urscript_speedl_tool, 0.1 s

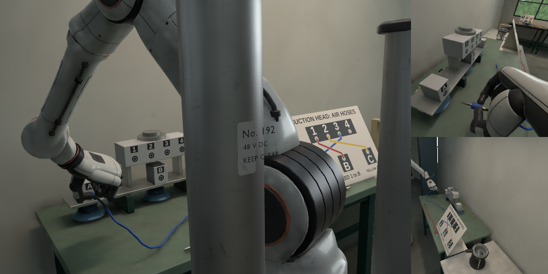R -322 369 946, -27 90 35, 81 1 59, 0, tips 25 50 155, 26 79 156, 9 64 89, -15 61 79, -32 60 72. Base. Camera 490, -1 21 98, 100 4 0

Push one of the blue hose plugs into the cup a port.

speedl(in_tool([0.041, 0.086, 0.165, -0.15, -0.11, 0.19]), a=5)
rq_move(255)
set_thumb([0.000, 0.000, 0.000])
set_index([0.000, 0.000, 0.000])
set_middle([0.000, 0.000, 0.000])
set_ring([0.000, 0.000, 0.000])
set_little([0.000, 0.000, 0.000])
set_base([0.000, 0.000, 0.00])
